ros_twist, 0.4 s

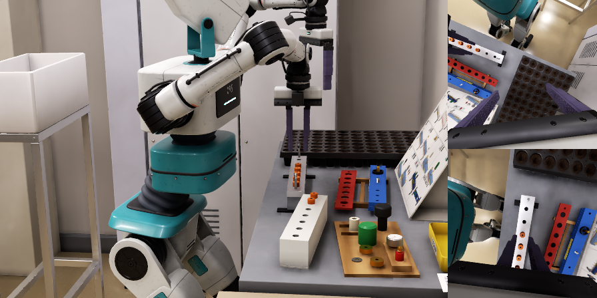R 320 76 125, 0 0 -100, 98 19 0, 30. L 316 332 262, 0 0 -100, -66 75 0, 128. Base. Camera 739 -1769 615, -32 91 -25, 95 32 -3

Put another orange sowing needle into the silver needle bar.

right_twist: {linear: {x: 0.000, y: -0.001, z: 0.016}, angular: {x: 0.00, y: 0.00, z: 0.00}}
right_gripper: {position: 0.030}
left_twist: {linear: {x: 0.000, y: 0.000, z: 0.000}, angular: {x: 0.00, y: 0.00, z: 0.00}}
left_gripper: {position: 0.128}
cmd_vel: {linear: {x: 0.000, y: 0.000}, angular: {z: 0.000}}
